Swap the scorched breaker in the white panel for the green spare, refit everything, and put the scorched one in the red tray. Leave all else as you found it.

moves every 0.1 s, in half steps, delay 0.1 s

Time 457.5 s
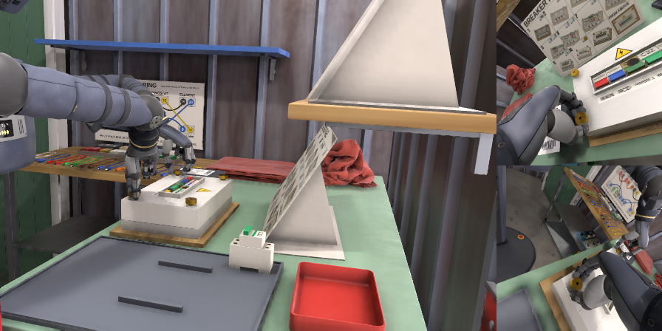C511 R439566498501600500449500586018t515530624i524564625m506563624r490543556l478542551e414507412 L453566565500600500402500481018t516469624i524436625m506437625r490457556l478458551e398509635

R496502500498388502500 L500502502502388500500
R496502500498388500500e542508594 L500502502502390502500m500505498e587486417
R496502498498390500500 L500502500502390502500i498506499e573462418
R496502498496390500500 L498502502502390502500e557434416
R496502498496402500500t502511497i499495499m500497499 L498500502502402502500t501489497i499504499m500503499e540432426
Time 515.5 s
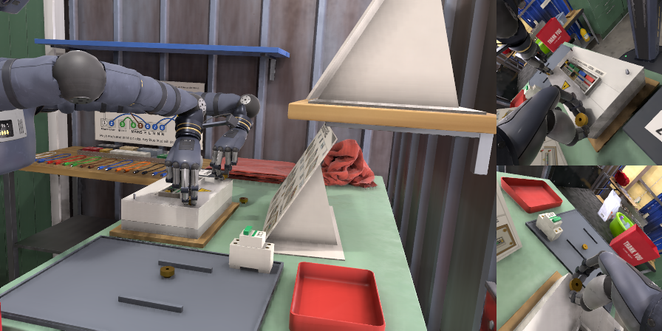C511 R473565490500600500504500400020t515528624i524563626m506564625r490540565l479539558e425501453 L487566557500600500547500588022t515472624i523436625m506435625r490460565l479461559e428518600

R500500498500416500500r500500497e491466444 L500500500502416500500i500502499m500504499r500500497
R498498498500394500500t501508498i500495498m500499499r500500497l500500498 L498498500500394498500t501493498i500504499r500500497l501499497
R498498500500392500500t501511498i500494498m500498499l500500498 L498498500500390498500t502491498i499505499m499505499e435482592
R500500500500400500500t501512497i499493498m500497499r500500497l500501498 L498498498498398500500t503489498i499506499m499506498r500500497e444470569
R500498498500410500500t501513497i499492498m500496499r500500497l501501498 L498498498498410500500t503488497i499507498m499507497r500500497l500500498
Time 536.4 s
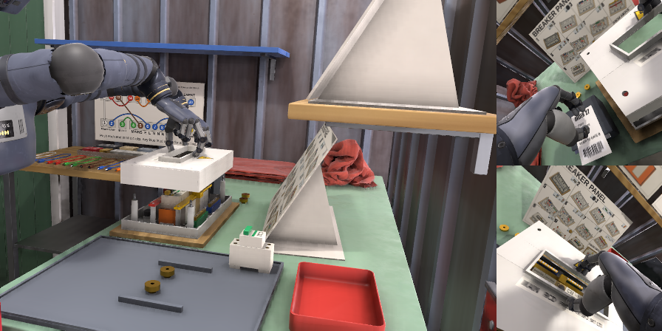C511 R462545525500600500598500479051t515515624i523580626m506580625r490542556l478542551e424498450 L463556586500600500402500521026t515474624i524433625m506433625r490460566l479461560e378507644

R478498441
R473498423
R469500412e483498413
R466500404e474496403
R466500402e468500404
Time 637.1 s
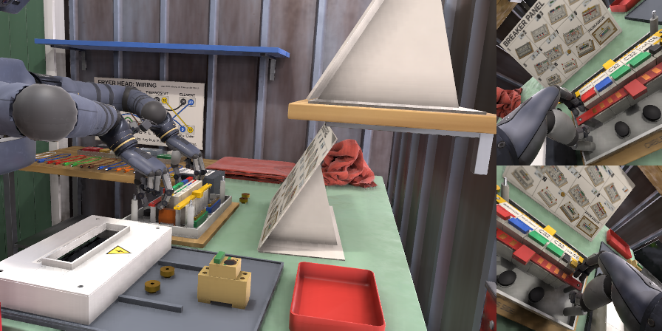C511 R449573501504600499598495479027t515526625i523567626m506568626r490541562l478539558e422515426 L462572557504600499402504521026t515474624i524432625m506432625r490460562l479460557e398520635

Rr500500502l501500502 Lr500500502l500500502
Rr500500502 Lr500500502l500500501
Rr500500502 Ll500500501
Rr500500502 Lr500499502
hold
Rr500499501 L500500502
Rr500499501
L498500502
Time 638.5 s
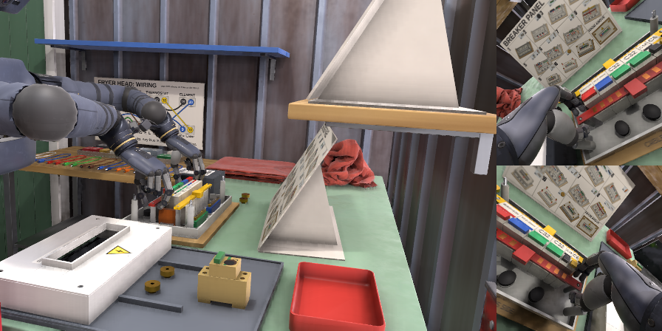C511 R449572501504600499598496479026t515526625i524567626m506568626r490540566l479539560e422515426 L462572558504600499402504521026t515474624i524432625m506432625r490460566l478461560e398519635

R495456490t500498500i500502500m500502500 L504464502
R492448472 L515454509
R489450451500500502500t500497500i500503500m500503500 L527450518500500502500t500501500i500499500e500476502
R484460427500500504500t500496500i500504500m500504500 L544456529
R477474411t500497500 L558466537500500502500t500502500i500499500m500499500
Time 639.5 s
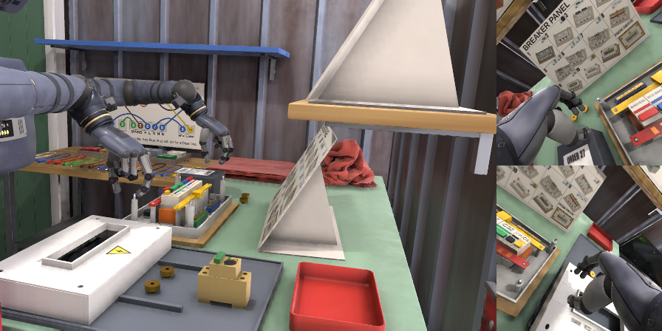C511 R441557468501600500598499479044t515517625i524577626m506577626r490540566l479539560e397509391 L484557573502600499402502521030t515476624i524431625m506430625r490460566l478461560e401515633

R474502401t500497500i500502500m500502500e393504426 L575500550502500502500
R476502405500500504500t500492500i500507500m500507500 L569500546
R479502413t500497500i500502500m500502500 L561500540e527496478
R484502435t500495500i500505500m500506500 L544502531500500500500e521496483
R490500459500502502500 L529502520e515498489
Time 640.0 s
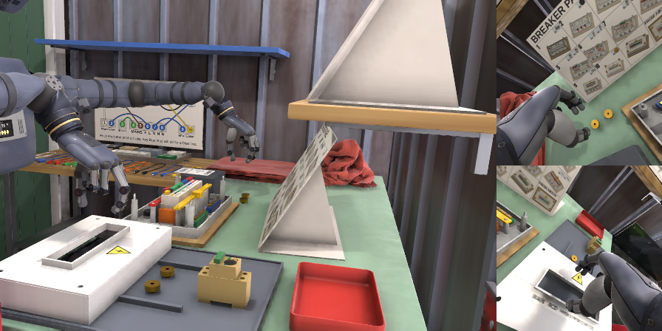C511 R435558443498600500598502479058t515510625i524583626m507583626r490540566l479539560e371510376 L502557585500600500402500522033t515477624i524429625m506429625r490460566l478461560e408514628

R495500480 L515502511
R500500494500500500500
hold
R498500500 L498498496
hold
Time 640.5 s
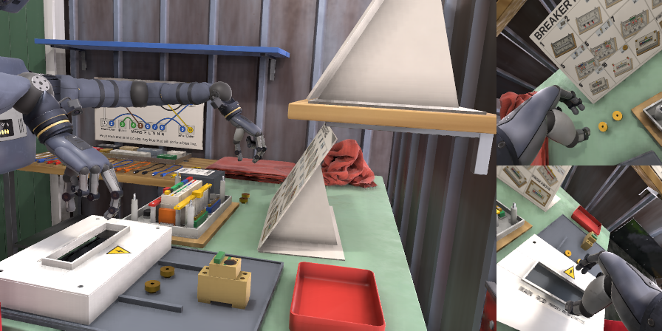C511 R434558439498600501598502479063t515508625i524586626m507587626r490540566l479539560e368511375 L505558587500600500402500522033t515477624i524429625m506429625r490460566l478461560e409514627

L500500500
R500510500
R500522500
R500540500
R500552500
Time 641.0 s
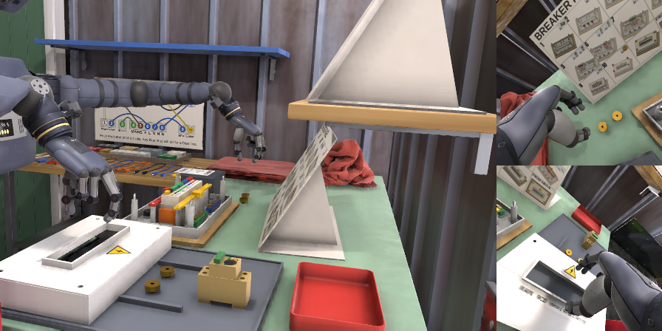C511 R434561439498600500598502478063t515508625i524586626m507587626r490540566l479539560e368513375 L505558587500600500402500522033t515477624i524429625m506429625r490460566l478461560e409515627

R500554500
R500546500
R500530500
R500516502
hold
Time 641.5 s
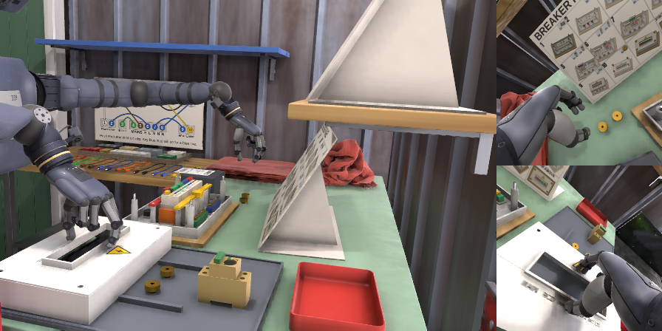C511 R434572439498600501598502478063t515508625i524586626m507587626r490540566l479539560e368516375 L505558587500600500402500522033t515477624i524429625m506429625r490460566l478461560e409515627

hold
Rt500504500i499497500m500495500
Rt500505500i499496500
Ri500496500m500495500
Rt500504500i500496500m500494500
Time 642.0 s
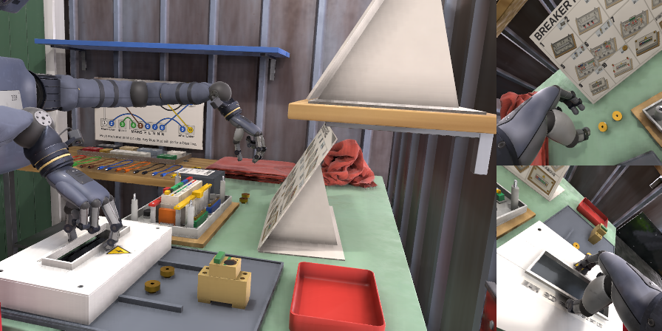C511 R434573439498600500598502478053t515512625i524581626m506581626r490540566l479539560e369516375 L505558587500600500402500522033t515477624i524429625m506429625r490460566l478461560e409515627

Rt500504500i500496500m500494500
Rt500499500i500500499m500499500
Rt501507499i500497499m500497498r500500499l500500499
Rt501516498i499493499m500493498r500500497l500500497
Rt501521497i499490500m500490498
Rt501519497r500500497l501500497
Rt501521497i499489499m499488498r500500497l501501498
Rl501501498
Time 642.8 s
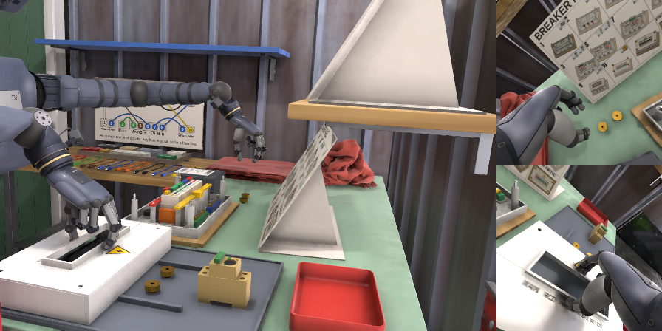C511 R434573439498600501598502478051t515514624i523580626m507580625r490540562l479539556e369516375 L505558587500600500402500522033t515477624i524429625m506429625r490460566l478461560e409515627

Rr500500497l500500498
Rl500500498
Rr500501497l500500498
hold
R498498498r500501498l500501498
R498496498
R500488498
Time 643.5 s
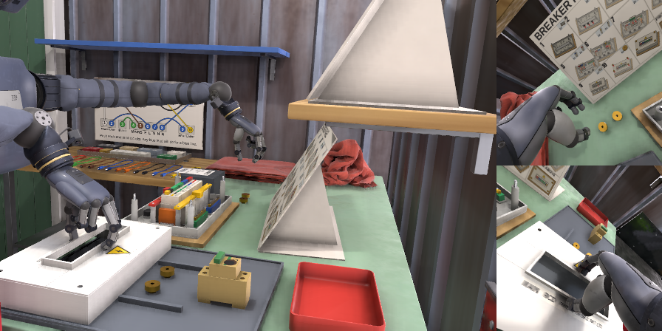C511 R434573439498600501598502478051t515514625i523579625m506579626r490541557l478541552e368516375 L505558587500600500402500522033t515477624i524429625m506429625r490460566l478461560e409515627

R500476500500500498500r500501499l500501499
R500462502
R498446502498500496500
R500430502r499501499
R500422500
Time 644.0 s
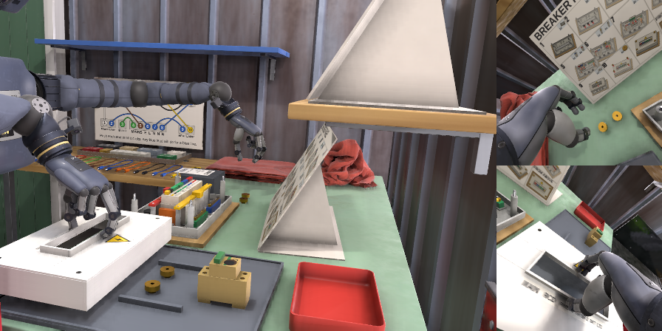C511 R434564439500600500598500478051t515514625i523579625m506579626r490542556l478542551e368513375 L505558587500600500402500522033t515477624i524429625m506429625r490460566l478461560e409515627

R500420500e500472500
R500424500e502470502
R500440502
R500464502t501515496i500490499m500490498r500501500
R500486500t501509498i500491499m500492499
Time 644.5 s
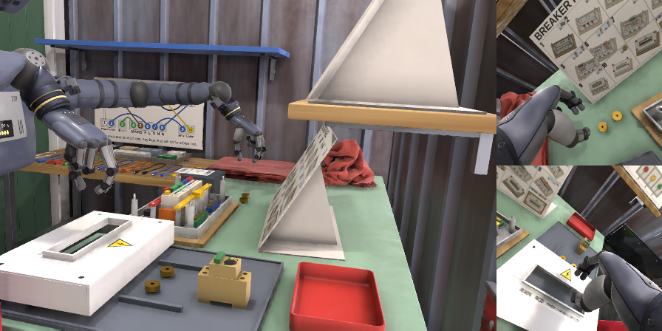C511 R434545439500600500598500478021t516534622i522570624m506569623r490543556l478542551e369507375 L505557587500600500402500522033t515477624i524429625m506429625r490460566l478461560e409515627

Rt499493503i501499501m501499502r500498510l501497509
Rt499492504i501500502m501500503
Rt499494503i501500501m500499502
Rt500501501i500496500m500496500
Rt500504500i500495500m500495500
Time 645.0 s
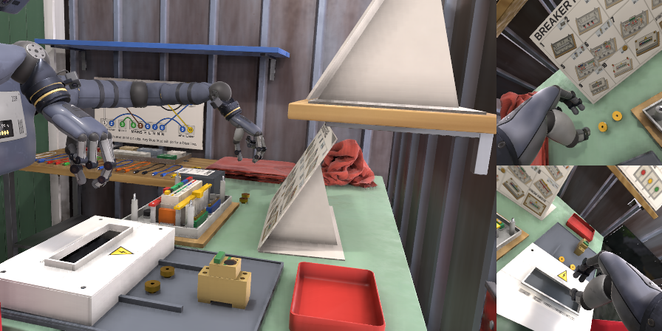C511 R434545439500600500598500478017t515532624i524564625m506563625r490541565l479539560e369507375 L505558587500600500402500522033t515477624i524429625m506429625r490460566l478461560e409515627

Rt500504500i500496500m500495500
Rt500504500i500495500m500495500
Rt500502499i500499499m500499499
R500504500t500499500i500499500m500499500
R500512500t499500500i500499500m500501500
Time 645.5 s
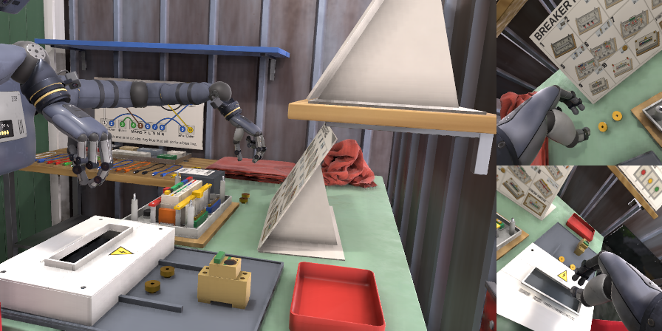C511 R434545439500600500598500478007t516536624i524559625m506558625r490541566l479539560e369507375 L505558587500600500402500522033t515477624i524429625m506429625r490460566l478461560e409515627

R498524500t499497501i500501501m500502501
R498530500t500495500i500505500m500506500
R500534500t500485500i500515500m500516500
R500536500t500495500i500505500m500505500
R500534500t500491500i500509500m500509500
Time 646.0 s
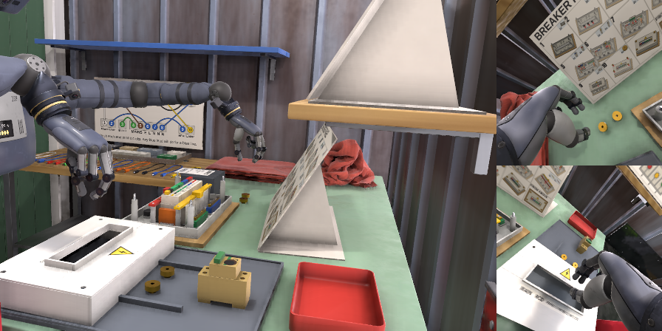C511 R434552439500600500598500478026t515527624i524567625m506568625r490541566l479539560e368510375 L505558587500600500402500522033t515477624i524429625m506429625r490460566l478461560e409515627

R500530500t500497500i500503500m500502500
R500522500t500488500i500512500m500512500
R500514500t500484500i500515500m500515500
Ri500513500
hold
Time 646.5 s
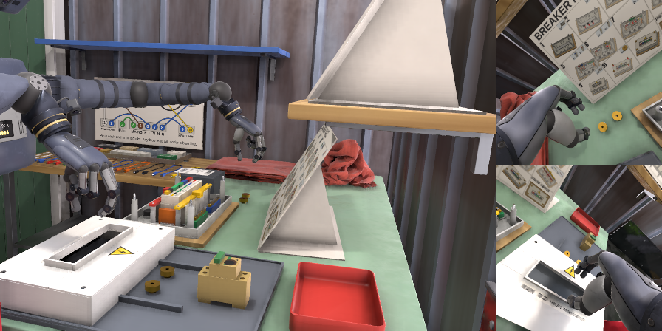C511 R434558439500600500598500478054t515512624i524582626m506582626r490541566l479539560e368512375 L505558587500600500402500522033t515477624i524429625m506429625r490460566l478461560e409515627

hold
Rm500501500
hold
R504500498502502502500
R506500496
R508500496500500502500
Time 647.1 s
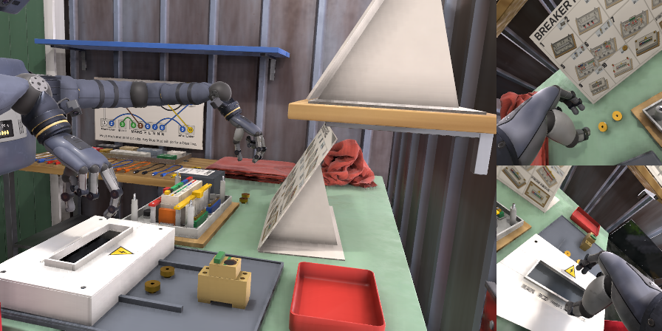C511 R435558439499600500597501478064t515507624i524586626m506586625r490541566l479539560e368512375 L505558587500600500402500522033t515477624i524429625m506429625r490460566l478461560e409515627

R506500498500500504500
R504500500
hold
hold
R500510500
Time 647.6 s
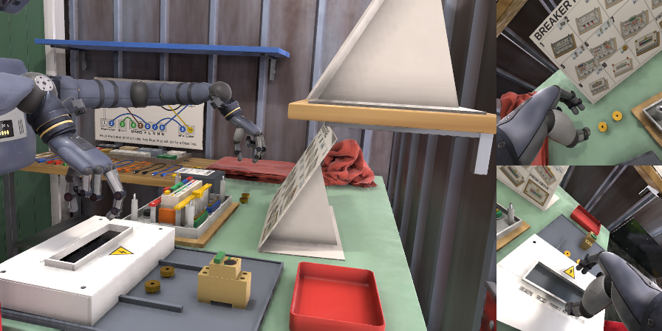C511 R436558438497600501597503478064t515507624i524586626m506586625r490541566l479539560e369512375 L505558587500600500402500522033t515477624i524429625m506429625r490460566l478461560e409515627

R500522500
R500540500
R498552500e500512500
R498552500e500510500
R500546500
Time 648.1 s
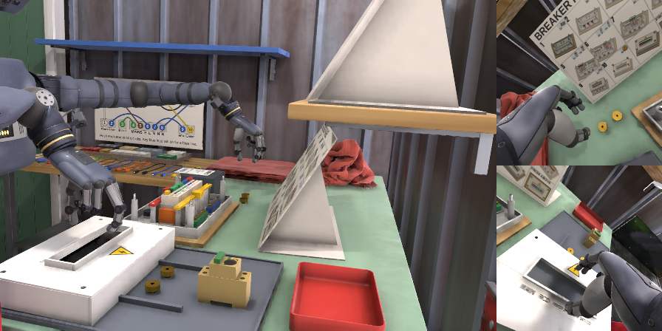C511 R435567438497600501597503478064t515507624i524586626m506586625r490541566l479539560e369515375 L505557587500600500402500522033t515477624i524429625m506429625r490460566l478461560e409515627

R500530500
R500516500
R500506500
hold
hold
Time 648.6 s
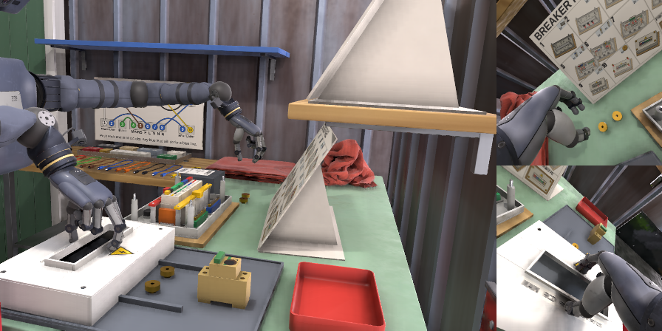C511 R436573438498600501597503478064t515507624i524586626m506586625r490541566l479539560e369516375 L505557587500600500402500522033t515477624i524429625m506429625r490460566l478461560e409515627

Rt500505500i500496500m500496500
Rt500506500m500495500
Ri500495500m500495500
Rt500505500i500495500m500495500
Rt500504500i500495500m500495500
Rt500503500i500499500m500499500
Rt501511499i499496499m500496499r500500498l500500498
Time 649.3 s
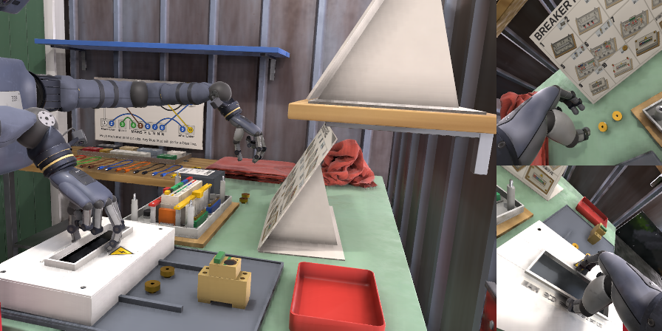C511 R436573438498600501597503478053t515512624i524581626m506581625r490541566l479539560e369516375 L505558587500600500402500522033t515477624i524429625m506429625r490460566l478461560e409515627

Rt501519497i499492499m500492498r500500497l501500497
Rt501520497i499490499m500491498
Rt501521497i499489499m500489498r500500497l501501497
Ri499488499r500500497
Rl501500498
Rm499489498r500501497l500500498
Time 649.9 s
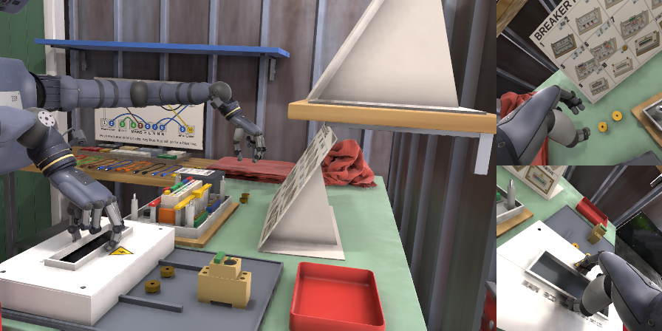C511 R436573439497600501597503478051t515514624i523580625m507580625r490541561l479540555e369516375 L505558587500600500402500522033t515477624i524429625m506429625r490460566l478461560e409515627

hold
Rr500501497l500500498
hold
R500498500i500489499r500501498l500501498
R500494500
R500488500500500498500
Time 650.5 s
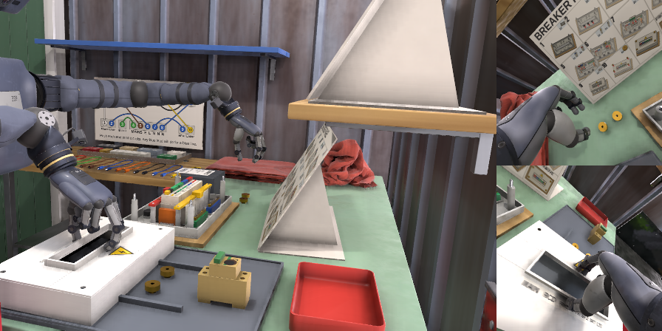C511 R436573439497600501597503478051t515514624i524580626m506580625r490542557l478540552e369516375 L505558587500600500402500522033t515477624i524429625m506429625r490460566l478461560e409515627

R500478500
R498462500500500496500r500501499l500501499
R498444500
R498430500498500498500
R500422500
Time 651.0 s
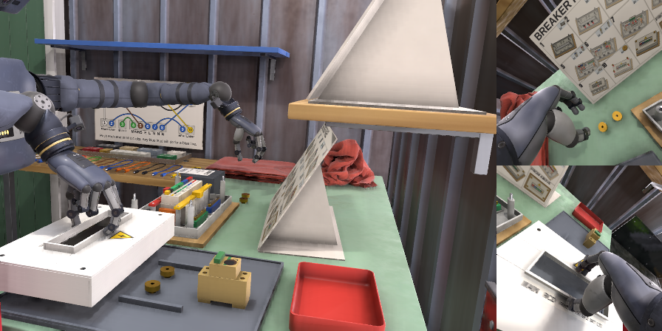C511 R435562438500600500597500477051t515514624i524580626m506580625r490543556l478542551e368513375 L505558587500600500402500522033t515477624i524429625m506429625r490460566l478461560e409515627

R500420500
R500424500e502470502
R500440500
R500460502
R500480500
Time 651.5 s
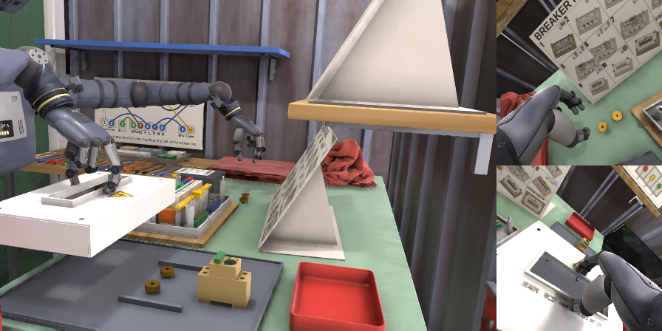C511 R435545438500600500597500478051t515514624i524579626m506580625r490543556l478542551e369507375 L505558587500600500402500522033t515477624i524429625m506429625r490460566l478461560e409515627

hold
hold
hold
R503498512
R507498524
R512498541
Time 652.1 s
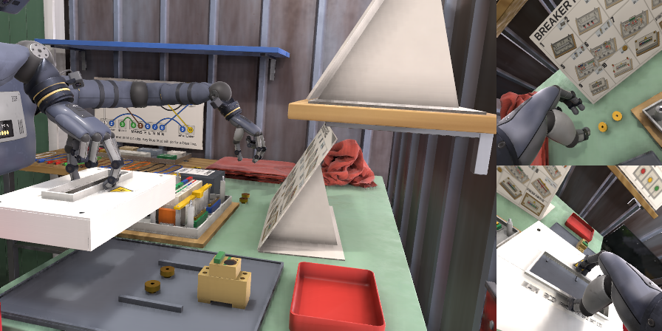C511 R436544440500600500597500478051t515514624i524579626m506580625r490543556l478542551e372507376 L505557587500600500402500522033t515477624i524429625m506429625r490460566l478461560e409515627

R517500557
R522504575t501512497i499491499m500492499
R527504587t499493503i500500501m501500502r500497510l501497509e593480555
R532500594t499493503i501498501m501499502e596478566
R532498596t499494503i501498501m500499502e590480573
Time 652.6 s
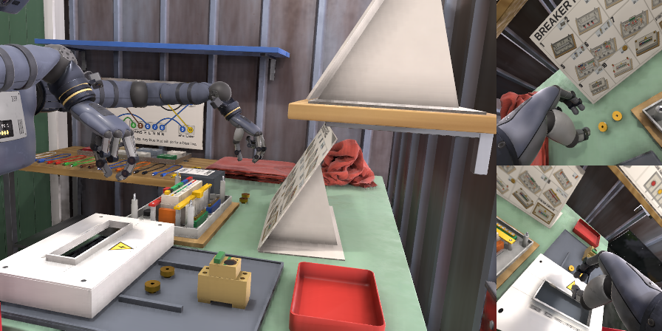C511 R442545458500600500597500478018t516533623i523567625m506567624r490541561l479539555e394502389 L505557587500600500402500522033t515477624i524429625m506429625r490460566l478461560e409515627

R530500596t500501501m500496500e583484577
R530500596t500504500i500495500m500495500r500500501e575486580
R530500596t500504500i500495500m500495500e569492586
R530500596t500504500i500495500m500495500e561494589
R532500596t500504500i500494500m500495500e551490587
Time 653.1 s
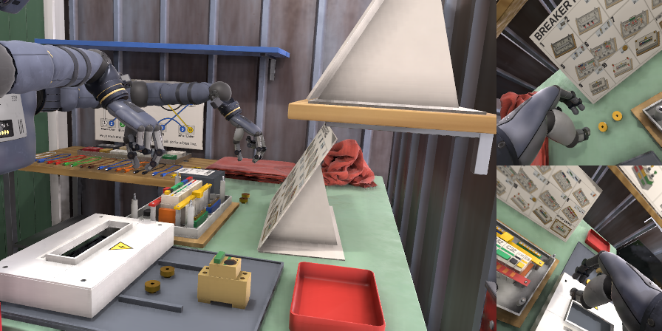C511 R450545484499600499597500478013t515533624i524561626m506562625r490540566l479539560e413499412 L505558587500600500402500522033t515477624i524429625m506429625r490460566l478461560e409515627

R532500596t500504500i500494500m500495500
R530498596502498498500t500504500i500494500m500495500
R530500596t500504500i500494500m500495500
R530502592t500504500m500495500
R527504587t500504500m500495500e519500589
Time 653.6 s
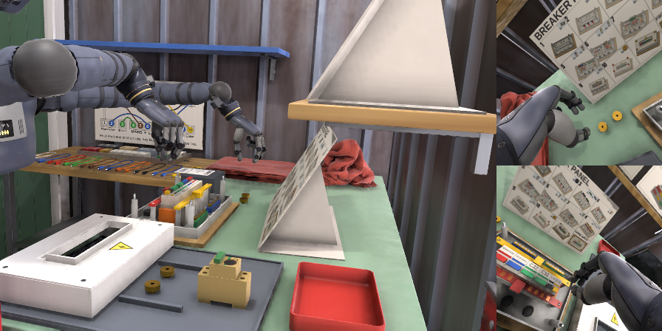C511 R458545510500600500598500478000t515539624i524552626m506554625r490540566l479539560e423498437 L505558587500600500402500522033t515477624i524429625m506429625r490460566l478461560e409515627

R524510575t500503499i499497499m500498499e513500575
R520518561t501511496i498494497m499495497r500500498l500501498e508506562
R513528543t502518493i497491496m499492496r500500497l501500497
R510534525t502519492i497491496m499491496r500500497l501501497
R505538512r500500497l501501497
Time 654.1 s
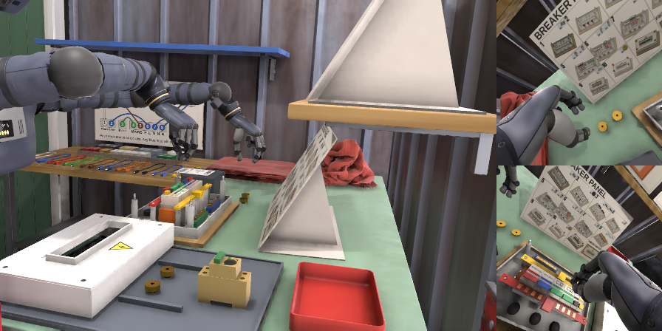C511 R463550527500600500598500478000t515544623i523550625m506550624r490540563l479539557e425501452 L505558587500600500402500522033t515477624i524429625m506429625r490460566l478461560e409515627

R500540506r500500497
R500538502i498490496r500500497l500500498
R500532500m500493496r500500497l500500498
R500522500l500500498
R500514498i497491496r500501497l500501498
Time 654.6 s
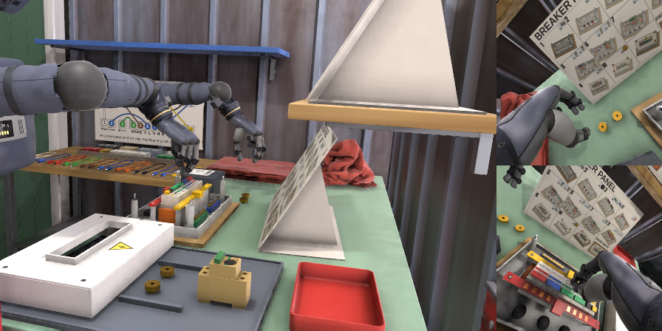C511 R463559528500600500598500478000t515544623i524550625m506550624r490540560l479540554e426506453 L505558587500600500402500522033t515477624i524429625m506429625r490460566l478461560e409515627

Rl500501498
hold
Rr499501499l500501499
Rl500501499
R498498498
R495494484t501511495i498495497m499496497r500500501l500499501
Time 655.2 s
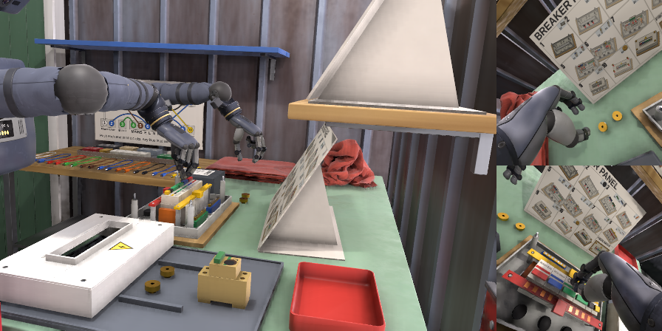C511 R463560528500600500598500478000t515544623i524550625m506550624r490542557l478542551e426506453 L505558587500600500402500522033t515477624i524429625m506429625r490460566l478461560e409515627

R488490467t500501499i499501499m500502499r500499506l501498503
R478484439t500491501i501510501m500509501r500499505l501498507e492482438
R471480418500500502500t500493501i500506500m500506501l500499504e487480417
R466484402t500487501i501511500m500511501r500500502e480488403
R464492396t500494501i500504500m500504501r500500502l500500502e472492395
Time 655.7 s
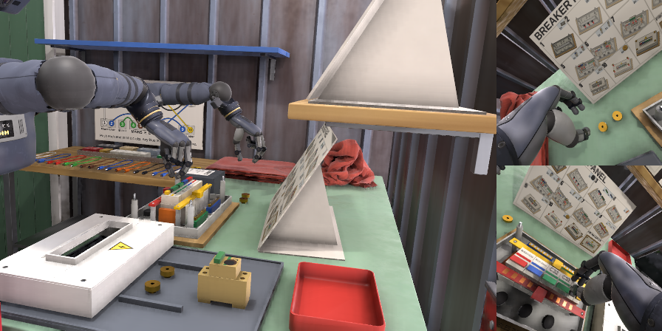C511 R456556508500600501598500478011t515534624i524560625m506560625r490540562l478540557e423503435 L505558587500600500402500522033t515477624i524429625m506429625r490460566l478461560e409515627

R462498392500502502500t500489500i500510500m500510500
R462502392t500496500i499503500m500504500r500500502
R462504394t500490500i499510500m500510500r500500502l501500501
R464504394t500497500i500503500m500503500r500500502e440504401
R464502392t500490500i500510500m500510500e428502400
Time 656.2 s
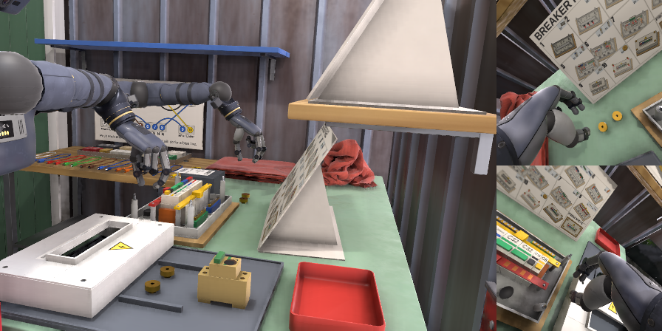C511 R448557482499600501597501477030t515525624i524570625m506569625r490540565l479539559e411504407 L505557587500600500402500522033t515477624i524429625m506429625r490460566l478461560e409515627

R462502392498500502500t500497500i500502500m500503500l500500501e418504405
R462504392t500489500i500510500m500510500e409508411
R464504394500500502500t500497500i500503500m500502500
R464502398t500490500i500510500m500510500
R466502406t500498500i500502500m500502500
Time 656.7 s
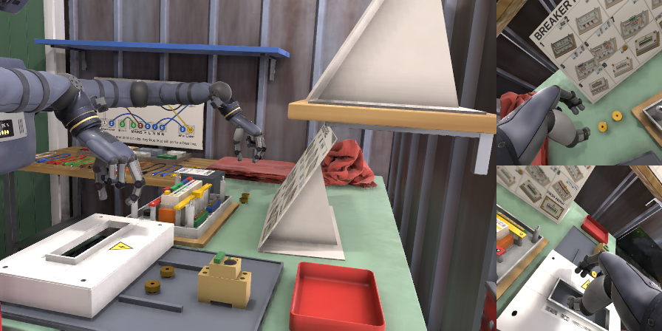C511 R438558454499600501597502477047t515516624i524578625m506578625r490540566l479539560e385507383 L505558587500600500402500522033t515477624i524429625m506429625r490460566l478461560e409515627

R474502429t500492500i500508500m500508500
R483502455
R493502478t500495500
hold
hold
